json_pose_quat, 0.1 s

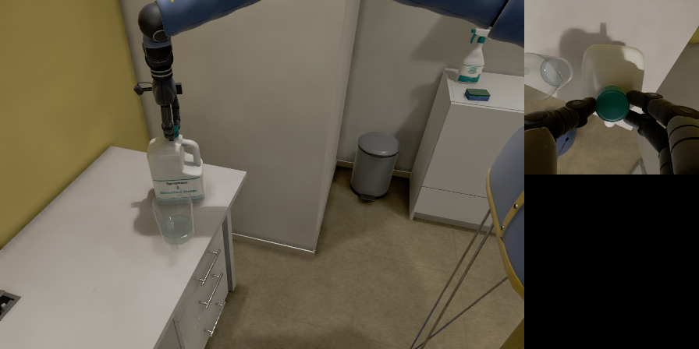R 1027 -269 274, 1 0 -100, 39 -92 0, 36, tips 0 -31 176, 15 29 177, -15 27 177. Camera 461 630 923, 22 -74 -63, -96 -29 0
{"arm": {"position": [1.027, -0.269, 0.274], "rotation": [0.001, 0.979, 0.202, 0.002], "gripper": 0.036, "thumb": [0.000, -0.031, 0.176], "index": [0.015, 0.029, 0.177], "middle": [-0.015, 0.027, 0.177]}}

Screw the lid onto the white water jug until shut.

{"arm": {"position": [1.028, -0.269, 0.272], "rotation": [0.000, 0.980, 0.201, 0.000], "gripper": 0.021, "thumb": [0.000, -0.003, 0.165], "index": [0.015, 0.007, 0.171], "middle": [-0.015, 0.008, 0.171]}}
